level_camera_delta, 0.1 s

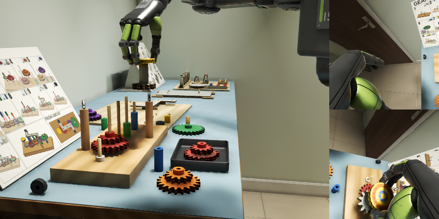R -47 43 793, 0 100 0, -64 0 -77, 47, tips 15 17 124, 24 79 125, 6 79 125, -10 43 56, -22 41 51. L 32 -164 588, 0 100 0, 93 0 36, 96, tips 15 12 123, 21 -106 124, 4 -106 125, -13 -107 122, -28 -104 102. Base. Camera 1108, 0 20 98, 100 0 0

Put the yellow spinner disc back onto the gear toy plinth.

R465498463500507501485t501517497i499492499m500491498r500499500l501499501 L500500500
